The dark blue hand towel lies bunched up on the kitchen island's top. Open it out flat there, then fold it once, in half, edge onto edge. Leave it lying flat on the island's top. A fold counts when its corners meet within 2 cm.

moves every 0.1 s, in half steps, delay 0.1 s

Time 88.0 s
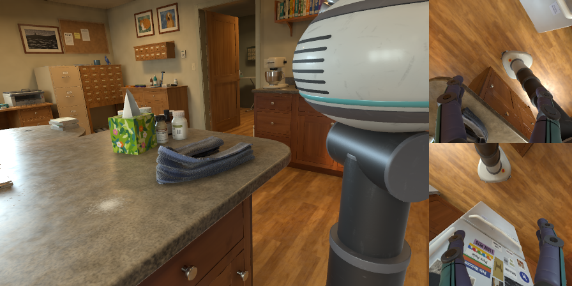C517 R627496361500600500489500599083t500450596i508549597m492549597e602444312 L608510407500600500511500401083t500550596i508451597m492451597e579438369

hold
L490502511500498500500t500496500i500504500m500504500
L475504530500494500500t500494502i500504502m500504502
L458508551500490500500t500480504i500515504m500515504
L444510567500486500500t500499499i500502499m500502499
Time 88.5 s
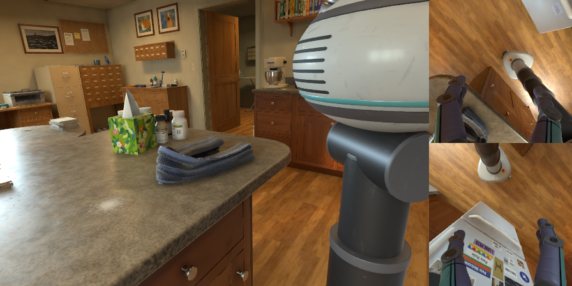C517 R627496361500600500489500599083t500450596i508549597m492549597e602444312 L603511413500600500515500401075t500542598i508456599m492456599e578437374

L435512578500484500500t500494501i500505501m500505501
L433514581500484500500t500479499i500516501m500516501e510498562
L433514581500484500500t500503499i500498499m500498499e524506559
L434512579501484502500t500493499i500506500m500506500e528512562
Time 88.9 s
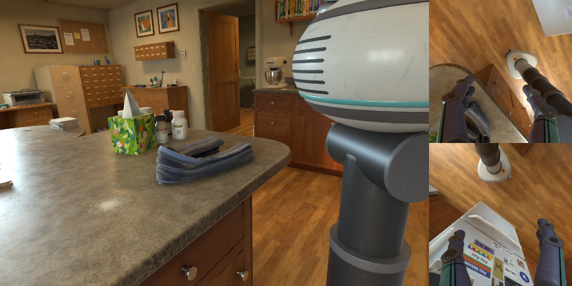C517 R627496362500600500489500599083t500450596i508549597m492549597e602444312 L589514430500600499527499404051t500529599i508467600m492467600e580436388

L432512580501484502500t500516497i500489497m500489497e524516568
L432512580502484499500e517520576
L427512575502484499500e507522579
L422512569500482500500e493522577
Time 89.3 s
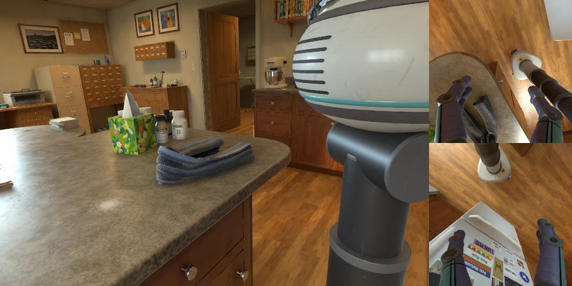C517 R627496362500600500489500599083t500450596i508549597m492549597e602444312 L574516447501600500539500408074t500543597i508458597m492458597e584440403

L416512561501482502500e482524573
L412512552501480502500e478526569
L406510539500480500500e474526561
L400508528500482500500e472528558
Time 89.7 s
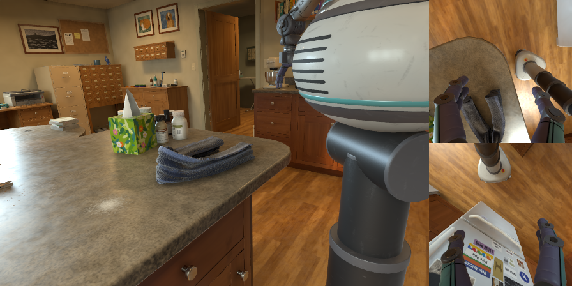C517 R627496362500600500489500599083t500450596i508549597m492549597e602444312 L555519458500600499551499414077t500545596i508456597m492456597e579445418

L398508514500482500500e472532553
L396506501500484500500e473536551
L396504488502484499500e472538547
L398504478501484502500e468540544
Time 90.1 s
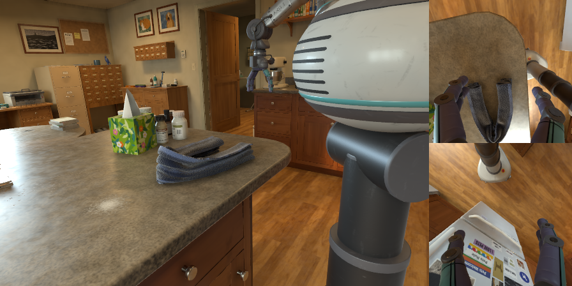C517 R627496362500600500489500599083t500450596i508549597m492549597e602444312 L533520459501600500562499421078t500545596i508456597m492456597e573453429

L399502471501486502500e464544544
L401502466500486500500e457552545
L407502463500486500500e453558541
L415500466500488500500e451564537
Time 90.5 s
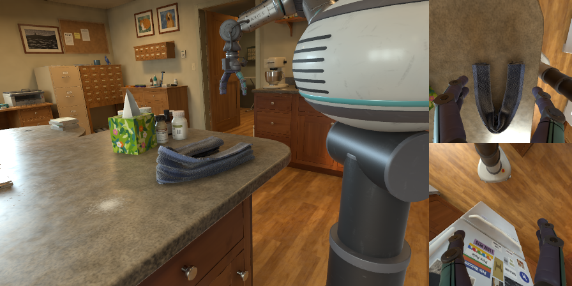C517 R627496362500600500489500599083t500450596i508549597m492549597e602444312 L512521452501600500570500429078t500545596i508456597m492456597e564463439

L423500469500490500500e452604543
L429502472500490500500e445636538
L431502473501490502500e428626517
L433500472500490500500
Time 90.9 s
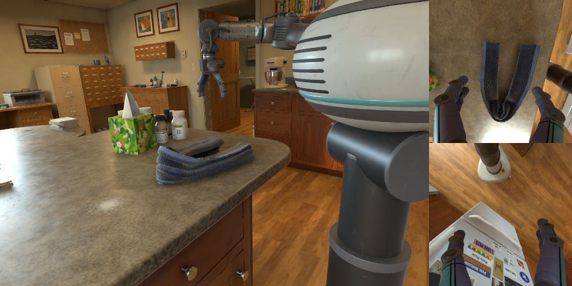C517 R627496362500600500489500599083t500450596i508549597m492549597e602444312 L496521446500600500575500434078t500545596i508456597m492456597e551488446

L439500474500492500500
L449500478500492500500
L472500487
hold
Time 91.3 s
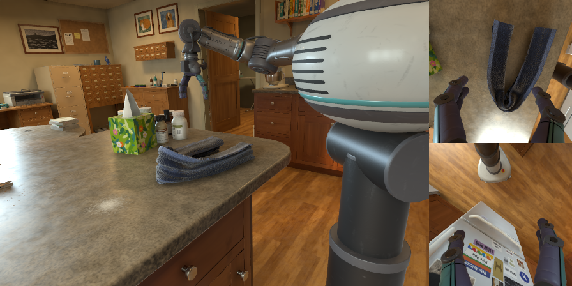C517 R627496362500600500489500599083t500450596i508549597m492549597e602444312 L486521442500600500578500438078t500545596i508456597m492456597e538497442

L499502498
hold
hold
R499508498e500508500 L500508500e503502501
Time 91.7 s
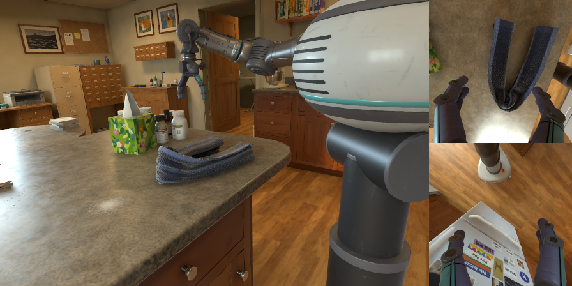C517 R627496362500600500489500599083t500450596i508549597m492549597e602444312 L486521442500600500578500438078t500545596i508456597m492456597e538497442

R500522500e500522500 L500522500e503516501
R500536500e500536500 L500534500e500532500
R500546500e500542500 L500546500e503542501
R500550500e500544500 L500550500e503544501
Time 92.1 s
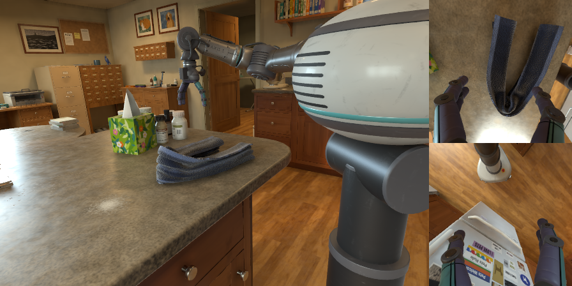C517 R627503362500600500489500599083t500450596i508549597m492549597e603451312 L486529442500600500578500438078t500545596i508456597m492456597e538503442

R500548500e500544500 L500548500e503542501
R499546498e502544499 L500546500e503542501
R499542498e500542500 L500542500e500544500
R500542500e500542500 L500542500e500544500
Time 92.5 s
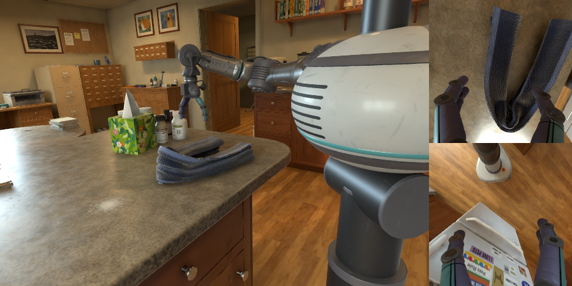C517 R627513361500600500488500599083t500450596i508549597m492549597e603460312 L486539442500600500578500438078t500545596i508456597m492456597e539513442

R500538500e500542500 L500538500e500542500
R500540500e500542500 L502540499e500542500
R502540499e500542500 L502540499e500542500
R500538500e500542500 L500538500e497542499
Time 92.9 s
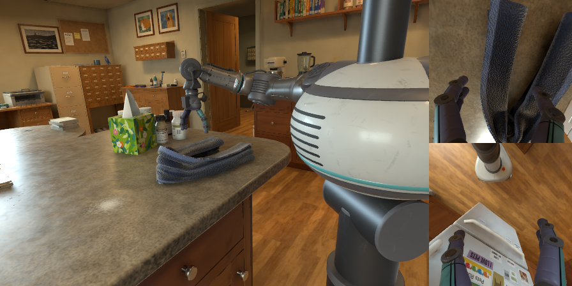C517 R627522362500600500489500599083t500450596i508549597m492549597e603469312 L486548442500600500578500438078t500545596i508456597m492456597e539522442

R499526498e497538499 L500526500e495540498
R499512498e497522499 L499512498
hold
hold
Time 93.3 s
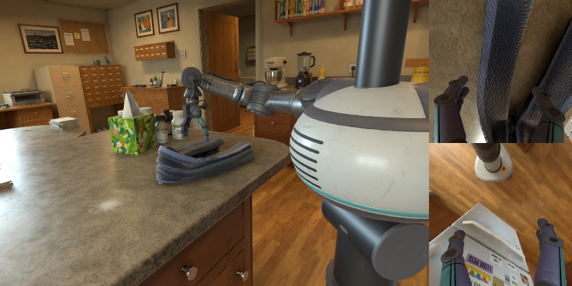C517 R627526361500600500489500599083t500450596i508549597m492549597e602474312 L486551442500600500578500438078t500545596i508456597m492456597e538527442

L500502500
hold
Lt500499500
L495512504
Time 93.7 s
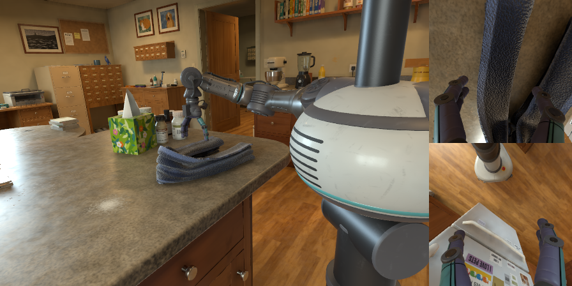C517 R627526361500600500489500599083t500450596i508549597m492549597e602474312 L486551442500600500578500438077t500545596i508456597m492456597e538527442

L491528509500502500500
L490540507e504498503
L495544503500502500500e509492505
L500544500
